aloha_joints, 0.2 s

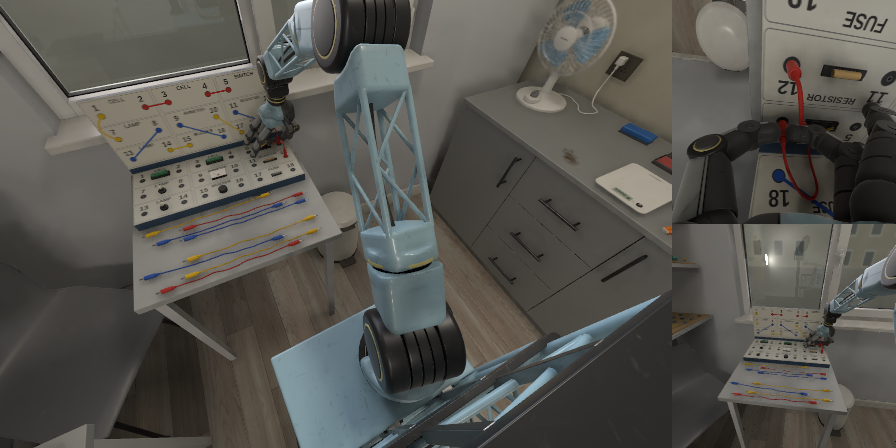R joints 14 41 15 84 -8 45 -90, 876 -36 51, 20 6 -98, -4 100 5, 5, tips 0 -16 157, 30 107 170, 0 12 159, -30 108 169. Torso joints 328. Base. Camera 6 169 691, 53 -27 -80, -46 -89 0
[0.239, 0.714, 0.263, 1.462, -0.146, 0.784, -1.565, 0.04, 0.000, -0.016, 0.157, 0.030, 0.107, 0.170, 0.000, 0.012, 0.159, -0.030, 0.108, 0.169, 0.328, 0.000, 0.000, 0.000]

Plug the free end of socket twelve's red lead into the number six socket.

[0.230, 0.708, 0.257, 1.453, -0.154, 0.794, -1.557, 0.13, 0.000, -0.022, 0.159, 0.030, 0.125, 0.157, 0.000, 0.021, 0.160, -0.030, 0.122, 0.159, 0.328, 0.000, 0.000, 0.000]
